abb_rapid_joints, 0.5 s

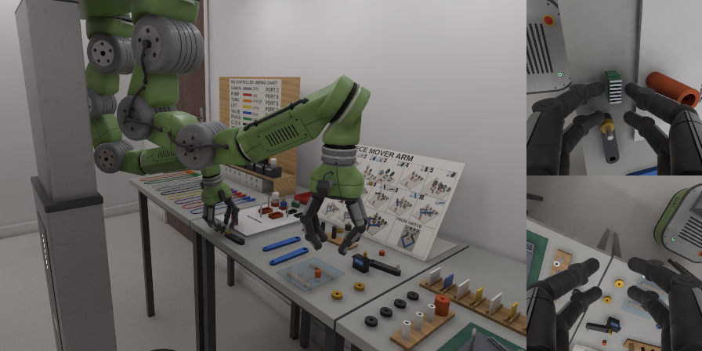R joints 66 -26 87 54 114 155 -69, 236 -549 196, 0 0 -100, -45 89 0, 30, tips 18 -23 146, 18 23 147, -18 23 147, -18 -23 147. L joints -49 -31 38 95 133 114 8, 320 -16 26, 22 -1 -97, 97 -4 22, 21, tips 18 18 147, 18 -18 147, -18 -19 147, -18 19 146. Torso joints 742. Base. Camera -243 -958 480, 59 77 -25, 80 -60 2
T_ROB_R: MoveAbsJ [66.3,-25.7,87.1,54.3,113.9,155.3,-69.3], vmax, fine, tool0;
T_ROB_R: g_MoveTo 29.7;
T_ROB_R: Set_thumb [18.4,-23.0,146.4];
T_ROB_R: Set_index [18.4,22.7,146.7];
T_ROB_R: Set_middle [-18.4,22.7,146.7];
T_ROB_R: Set_ring [-18.4,-22.7,146.7];
T_ROB_L: MoveAbsJ [-49.0,-30.6,38.2,94.8,132.9,114.2,7.8], vmax, fine, tool0;
T_ROB_L: g_MoveTo 20.6;
T_ROB_L: Set_thumb [18.3,18.2,146.6];
T_ROB_L: Set_index [18.4,-18.5,146.9];
T_ROB_L: Set_middle [-18.4,-19.0,146.6];
T_ROB_L: Set_ring [-18.4,19.2,146.5];
Set_torso [741.8];
Set_base [0.0,0.0,0.0];

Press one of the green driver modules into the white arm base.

T_ROB_R: g_MoveTo 29.8;
T_ROB_R: Set_index [18.4,22.8,147.0];
T_ROB_R: Set_middle [-18.4,22.8,147.0];
T_ROB_R: Set_ring [-18.4,-22.8,147.0];
T_ROB_L: g_MoveTo 7.7;
T_ROB_L: Set_thumb [18.3,14.1,145.8];
T_ROB_L: Set_index [18.4,-13.0,146.2];
T_ROB_L: Set_middle [-18.4,-9.8,146.7];
T_ROB_L: Set_ring [-18.4,9.8,146.5];
